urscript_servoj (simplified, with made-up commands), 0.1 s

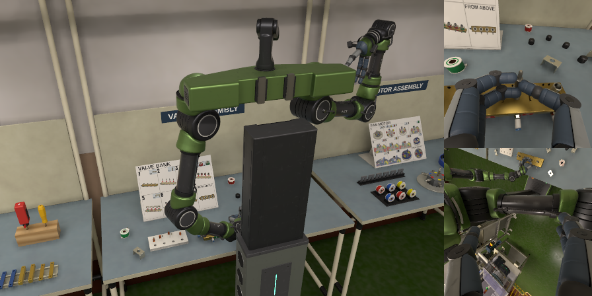R joints 69 68 109 2 111 -2, 163 -449 1665, -18 50 -85, 36 -77 -53, 126, tips 0 -75 146, 12 74 147, -12 74 147. L joints -71 -20 75 -125 -26 -119, 326 -31 899, 90 -11 -41, -12 -99 0, 0, tips 0 9 129, 12 -10 131, -12 -1 127. Torso joints 843. Base. Camera -1059 483 2111, 84 -26 -48, -30 -95 0
right: servoj([1.2068, 1.1845, 1.9057, 0.0411, 1.9401, -0.0376])
right: rq_move(0)
right: set_thumb([0.000, -0.075, 0.146])
right: set_index([0.012, 0.074, 0.147])
right: set_middle([-0.012, 0.074, 0.147])
left: servoj([-1.2472, -0.3497, 1.3042, -2.1869, -0.4472, -2.0686])
left: rq_move(255)
left: set_thumb([0.000, 0.009, 0.129])
left: set_index([0.012, -0.010, 0.131])
left: set_middle([-0.012, -0.001, 0.127])
set_torso([0.843])
set_base([0.000, 0.000, 0.0000])

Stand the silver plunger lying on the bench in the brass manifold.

left: servoj([-1.2443, -0.3420, 1.2720, -2.2698, -0.4751, -1.9771])
left: set_thumb([0.000, 0.004, 0.127])
left: set_index([0.012, 0.002, 0.123])
set_base([0.000, 0.000, -0.0004])
